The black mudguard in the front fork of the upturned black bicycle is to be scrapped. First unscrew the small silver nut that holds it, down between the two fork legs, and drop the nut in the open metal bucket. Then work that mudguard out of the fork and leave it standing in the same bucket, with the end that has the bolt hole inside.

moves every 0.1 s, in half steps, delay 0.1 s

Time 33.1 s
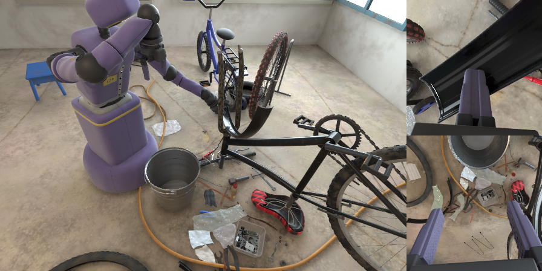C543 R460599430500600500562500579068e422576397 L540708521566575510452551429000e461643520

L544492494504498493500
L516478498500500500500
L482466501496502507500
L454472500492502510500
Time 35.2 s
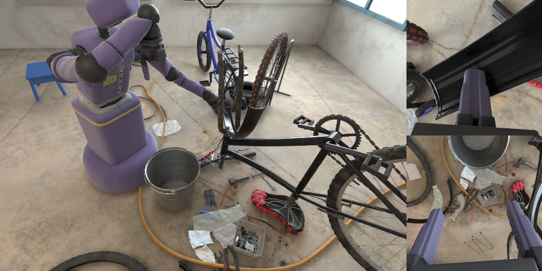C543 R460599430500600500562500579068e422576397 L543707521567574511453553429000e464642517

L515480496500500500500
L482468501496502507500
L453472502492502510500
L440482500492502510500
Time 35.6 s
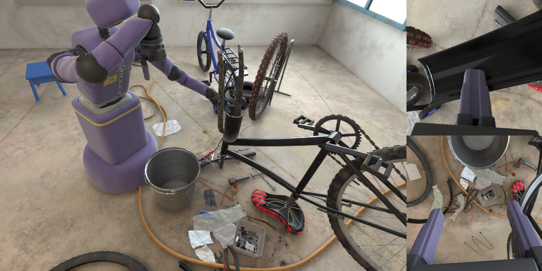C543 R460599430500600500562500579068e422576397 L543703520565575509452550428000e464641519

L441490495496502507500
L444492492
L447494488499500502500
L453498486
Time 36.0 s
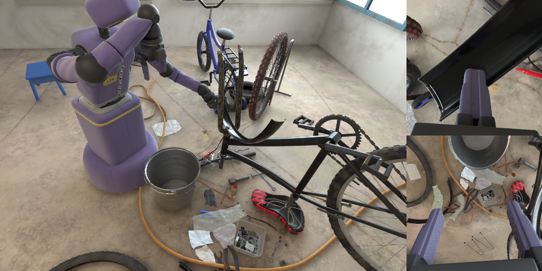C543 R460599430500600500562500579068e422576397 L531701519562579507449546428000e453642529

L481518497
L513536509
L539528512503500495500
L551506513504500493500
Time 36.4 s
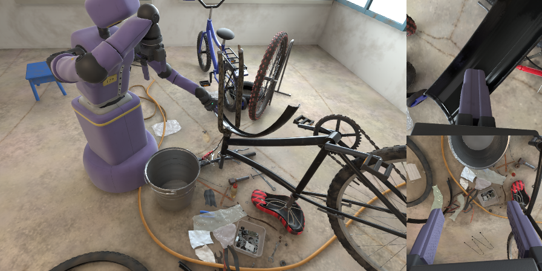C543 R460599430500600500562500579068e422576397 L530707519561579507449546427000e451644528

L554496508506498492500
L552496502506498490500
L551496496506498490500
L544492494504498493500
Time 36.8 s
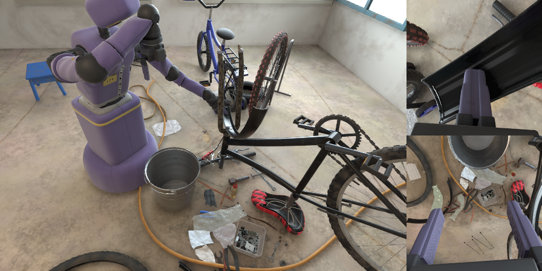C543 R460599430500600500562500579068e422576397 L544707521567574511453553429000e464642517

L514480496500500500500
L481466499496502507500
L455470502492502510500
L440482500492502510500
